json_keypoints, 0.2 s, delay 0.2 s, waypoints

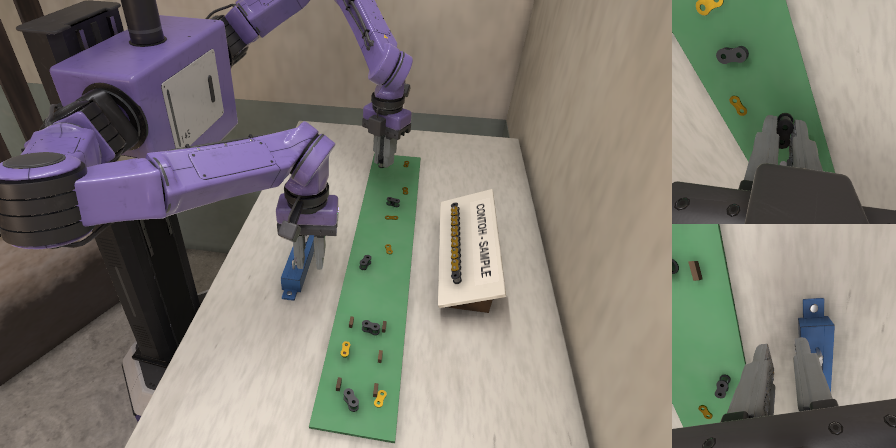R 439 -219 74, 0 1 -100, -98 -22 0, 22. L 494 141 78, 0 1 -100, -91 40 0, 14. Base. Camera 656 -802 643, -22 75 -62, 96 28 0
{"right": {"points": [438.7, -219.4, 193.9, 459.6, -214.1, 74.0, 418.4, -223.2, 73.8]}, "left": {"points": [493.7, 139.7, 198.2, 478.4, 147.6, 78.2, 509.8, 133.7, 78.2]}, "base": [0.0, 0.0, 0.000]}

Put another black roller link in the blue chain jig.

{"right": {"points": [495.6, -306.3, 193.9, 515.0, -297.8, 73.9, 476.5, -314.8, 73.8]}, "left": {"points": [456.0, 56.7, 198.2, 441.7, 59.8, 78.2, 470.3, 53.5, 78.2]}, "base": [0.3, 0.0, 0.000]}
